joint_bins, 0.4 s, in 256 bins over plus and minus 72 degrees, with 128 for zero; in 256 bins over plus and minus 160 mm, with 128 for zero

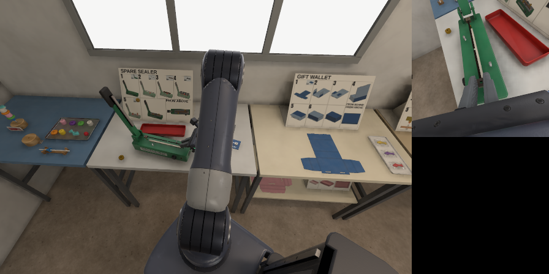R joints 62 56 102 80 51 28, 402 -276 848, 72 27 -64, 36 -93 0, 13. Torso joints 530. Base. Camera -13 91 1551, 39 -51 -77, -80 -60 0

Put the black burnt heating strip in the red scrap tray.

126 124 120 118 131 142 14 128 128 128 128
